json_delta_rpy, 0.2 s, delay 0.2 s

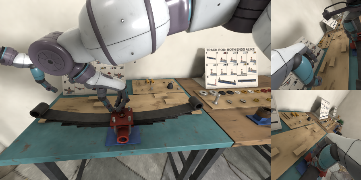R 598 55 120, 0 0 -100, 33 -94 0, 5, tips 22 44 153, 35 69 154, 9 70 155. L 718 299 169, 17 -20 -97, -63 73 -26, 57, tips 21 -19 153, 30 -97 155, 6 -96 155. Base. Head -4 31. Camera 270 -6 394, 85 -6 -52, -7 -100 0

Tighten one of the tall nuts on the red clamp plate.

{"right": {"position": {"x": -1.0, "y": 0.0, "z": 0.0}, "rotation": {"roll": -0.3, "pitch": 0.1, "yaw": -3.6}, "grip": 0.00}}
